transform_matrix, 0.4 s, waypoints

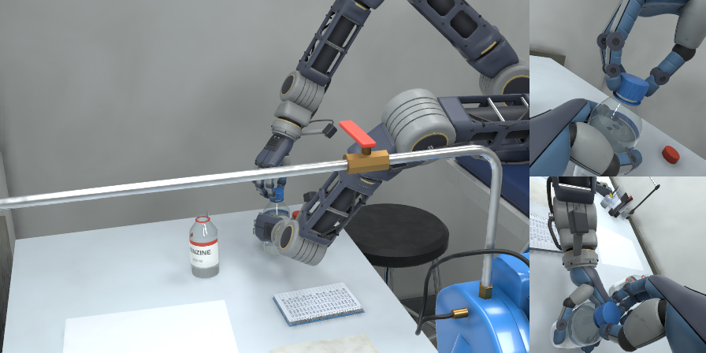R 727 -135 139, 0 0 -100, 82 57 0, 19, tips 9 23 104, 21 56 106, 3 54 104, -11 49 102. L 714 -152 62, -51 -79 -34, -84 55 0, 32, tips 14 -16 103, 19 -60 104, 4 -63 105, -10 -69 102. Camera 1086 1294 787, -21 -90 -38, -97 24 -2
right matrix: -0.571 0.821 -0.004 0.727 0.821 0.571 0.002 -0.135 0.004 -0.002 -1.000 0.139; gripper: 0.019; thumb: 0.009 0.023 0.104; index: 0.021 0.056 0.106; middle: 0.003 0.054 0.104; ring: -0.011 0.049 0.102
left matrix: -0.185 -0.838 -0.514 0.714 -0.286 0.546 -0.787 -0.152 0.940 0.001 -0.340 0.062; gripper: 0.032; thumb: 0.014 -0.016 0.103; index: 0.019 -0.060 0.104; middle: 0.004 -0.063 0.105; ring: -0.010 -0.069 0.102

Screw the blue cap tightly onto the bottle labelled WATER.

right matrix: -0.549 0.836 -0.005 0.727 0.836 0.549 0.003 -0.135 0.005 -0.003 -1.000 0.139; gripper: 0.003; thumb: 0.026 0.059 0.086; index: 0.016 0.028 0.093; middle: 0.004 0.043 0.100
left matrix: -0.183 -0.842 -0.507 0.714 -0.287 0.539 -0.792 -0.153 0.940 0.000 -0.340 0.058; gripper: 0.018; thumb: 0.014 -0.049 0.092; index: 0.018 -0.043 0.100; middle: 0.004 -0.054 0.103; ring: -0.010 -0.064 0.102
